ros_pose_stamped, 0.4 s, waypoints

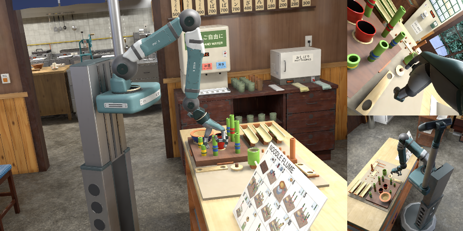R 416 132 126, 2 -14 -99, 87 50 -5, 43, tips 15 7 120, 15 87 122, 6 43 74. Base. Camera 880 -1406 736, -38 88 -27, 92 37 -8
pose: {position: {x: 0.4161, y: 0.1317, z: 0.1261}, orientation: {x: 0.498, y: 0.864, z: -0.056, w: 0.043}}
gripper: {position: 0.0428}
thumb: {thumb_x: 0.0153, thumb_y: 0.0073, thumb_z: 0.1198}
index: {index_x: 0.0151, index_y: 0.0870, index_z: 0.1217}
middle: {middle_x: 0.0060, middle_y: 0.0433, middle_z: 0.0745}
base: {forward: 0.0000, left: 0.0000, turn_left: 0.000}

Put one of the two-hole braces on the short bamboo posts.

pose: {position: {x: 0.3660, y: 0.1043, z: 0.0961}, orientation: {x: 0.625, y: 0.779, z: -0.025, w: -0.041}}
gripper: {position: 0.0436}
thumb: {thumb_x: 0.0162, thumb_y: 0.0075, thumb_z: 0.1188}
index: {index_x: 0.0151, index_y: 0.0876, index_z: 0.1198}
middle: {middle_x: 0.0060, middle_y: 0.0443, middle_z: 0.0745}
